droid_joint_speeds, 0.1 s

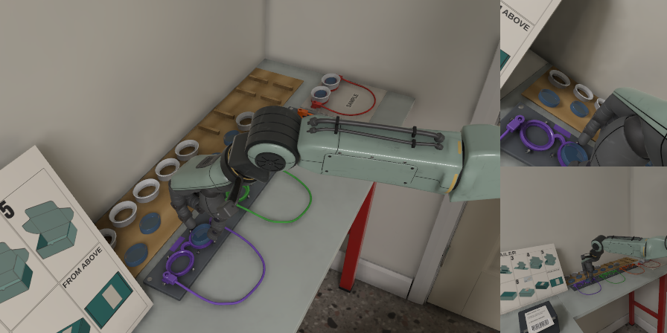R joints -18 -1 93 -16 -57 26, 563 123 790, 2 0 -100, 100 -7 2, 14, tips 19 32 149, 21 78 150, 8 52 89, -14 48 80. Torso joints 736. Base. Camera 218 587 1428, 36 -66 -66, -88 -47 0

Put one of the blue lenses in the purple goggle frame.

[0.00, 0.00, -0.02, 0.00, 0.02, 0.00, 0.89, -0.004, -0.022, 0.009, -0.003, 0.017, 0.008, 0.001, 0.011, 0.006, 0.000, 0.000, 0.000, 0.000, 0.000, 0.000, 0.00]
